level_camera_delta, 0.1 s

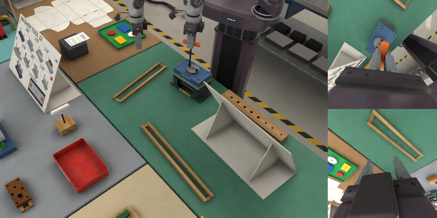R -120 944 1295, 0 100 0, 10 0 -99, 60. L 122 865 1177, 0 100 0, 36 0 93, 15. Base. Camera 1974, 0 74 67, 100 0 0

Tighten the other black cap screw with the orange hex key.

R500500500500500500500 L500500499500500500485 B500500500
